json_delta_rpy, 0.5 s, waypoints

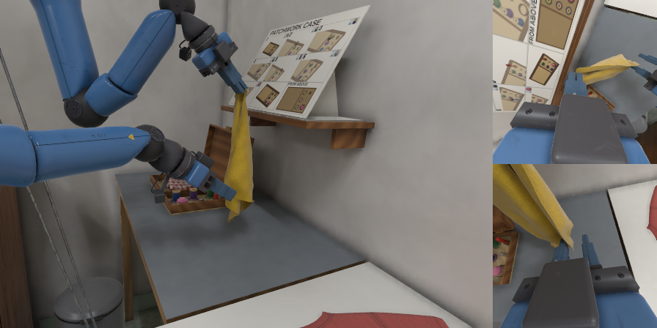R 479 84 178, 78 27 -56, 32 -95 -1, 28. L 511 157 425, 67 19 -72, -62 -38 -68, 2. Base. Camera 376 -598 420, 21 95 -24, 98 -20 6

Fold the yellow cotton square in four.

{"right": {"position": {"x": 2.7, "y": -1.5, "z": -2.3}}, "left": {"position": {"x": -0.2, "y": 0.1, "z": 0.2}, "rotation": {"roll": 0.0, "pitch": -0.1, "yaw": 0.0}, "grip": 0.00}}
